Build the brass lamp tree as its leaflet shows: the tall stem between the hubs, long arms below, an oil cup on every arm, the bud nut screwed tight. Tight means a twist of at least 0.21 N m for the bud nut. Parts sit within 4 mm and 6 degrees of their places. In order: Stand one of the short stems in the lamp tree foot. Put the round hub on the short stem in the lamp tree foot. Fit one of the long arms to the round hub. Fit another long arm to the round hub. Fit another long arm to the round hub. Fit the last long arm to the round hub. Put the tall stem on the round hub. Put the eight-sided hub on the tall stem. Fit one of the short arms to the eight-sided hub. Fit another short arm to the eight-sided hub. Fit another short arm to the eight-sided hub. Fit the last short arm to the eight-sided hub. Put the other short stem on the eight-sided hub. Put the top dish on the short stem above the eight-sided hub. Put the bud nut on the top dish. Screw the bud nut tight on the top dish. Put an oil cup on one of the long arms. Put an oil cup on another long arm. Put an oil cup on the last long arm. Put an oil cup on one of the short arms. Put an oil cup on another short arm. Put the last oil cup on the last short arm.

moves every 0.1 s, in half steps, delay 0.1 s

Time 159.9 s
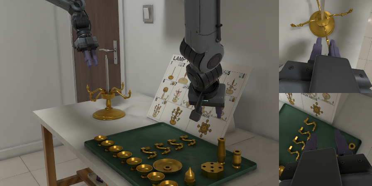C514 R557577475526573563593500462047e526462390 L446557608533587463422503438021e365460609

R537524468496514501500 L476490495493470496500
R523526480496510499507 L475492492494470494500
R507530492 L476492490494472492505
R501532498 L477494487495472490500
R502532501 L478494485493472487503
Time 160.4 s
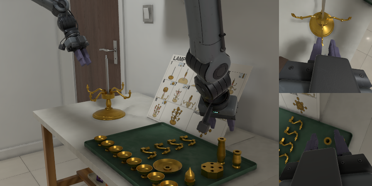C514 R563583470530575559589499455043e524466391 L440555606546583469440503420021e353457605

R500532500 L476494484493472487500
R500532500 L477492487495474488500
R500530500 L478494485495474488500
R500528500 L476494484494472486503
R498524499 L474494483494472486500
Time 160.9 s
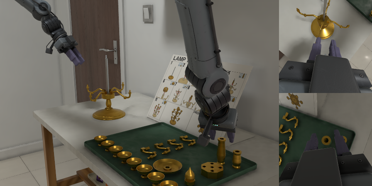C514 R563592470530575559589499455044e521474394 L434553602562575479463504407024e339450600

R498518499 L475494486494472486504
R500510500 L477496487495474488500
L477496487495476488500
L483496488497480491500
L486498491498484493500
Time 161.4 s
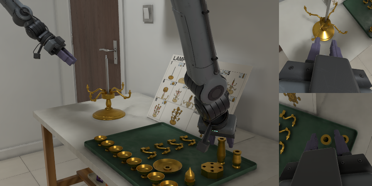C514 R563596470530575559589499455044e519477396 L427552598574566492488502401028e332444596

L493498496497490495500
L496500499499496497504
hold
L500500500
L500500500500500500497
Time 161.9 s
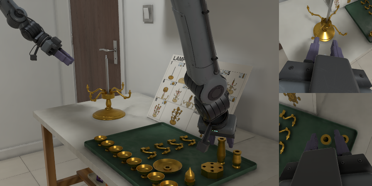C514 R563596470530575559589499455044e519477396 L426551598577564496494501400032e331443595

hold
L500500500
hold
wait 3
R500500500499500502460
R500500500499500502460
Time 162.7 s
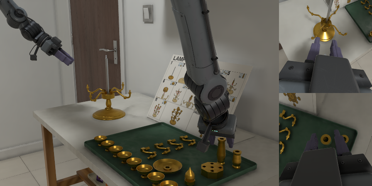C514 R563596470530575559589499455044e519477396 L426551598577564496494501400029e331443595

R502500501500500500460
hold
R500500500500500500462
hold
hold
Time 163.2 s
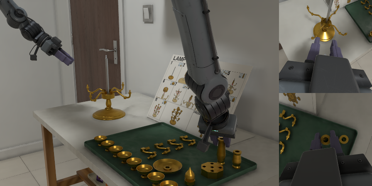C514 R563596470530575559589500455024e519477396 L426551598577564496494501400029e331443595

hold
hold
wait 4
R500496500 L500500500500500500503
R500486500
R500472500 L500500500500500500509
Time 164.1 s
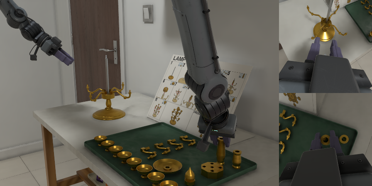C514 R563595470530575559589500455024e519477396 L426551598577564496494501400029e331443595

R500460500
R500452500 L500500500500500500515
R499446504
R497446510 L500500500500500500506
R487454521
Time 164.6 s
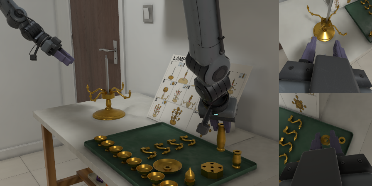C514 R562583470530575559589500455024e523468391 L426551598577564496494501400051e331443595

R477464533 L500500500500500500506
R467470546
R461472557 L500500500500500500503
R460476563e498516508
R460478563
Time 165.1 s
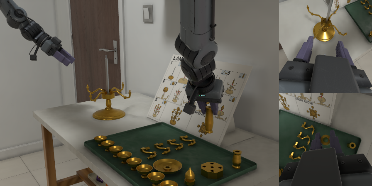C514 R553573484530575559589500455024e525465391 L425551598577564496494501400060e331443595

R460476561
R456476560
R456478560
R456478562
R458476562
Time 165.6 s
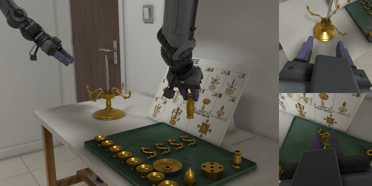C514 R542567501530575559589500455024e521474394 L425551598577564496494501400060e331443595

R456478560
R456478560
R458476562
R460476563
R460474563
